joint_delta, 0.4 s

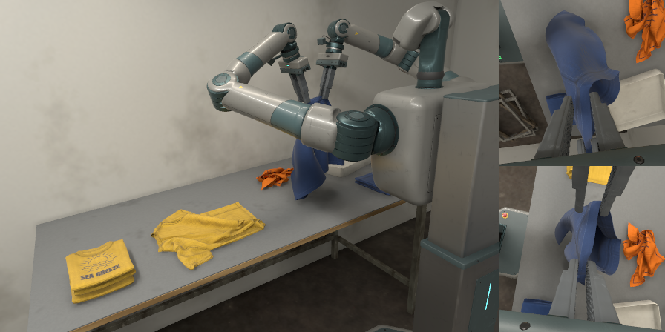R joints 107 25 -72 95 -66 96 -17, 554 -21 432, -3 30 -95, 100 8 0, 12. L joints 104 31 -67 101 112 -98 -8, 549 75 431, 2 -31 -95, 100 7 0, 25. Torso joints 701. Base. Camera -599 823 665, 86 -37 -34, -42 -90 -8

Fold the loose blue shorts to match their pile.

R499494499499497496503494 L512519503497517488486515 T501 B500500500
